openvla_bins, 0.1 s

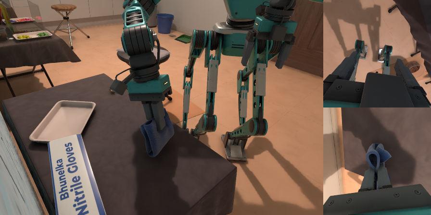R -11 42 547, 20 91 37, -87 -1 50, 10. L 304 -137 643, -5 83 56, -100 -8 2, 94. Camera 432, 5 -83 -56

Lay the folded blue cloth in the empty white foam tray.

117 123 129 123 140 132 15 128 128 128 128 128 128 255
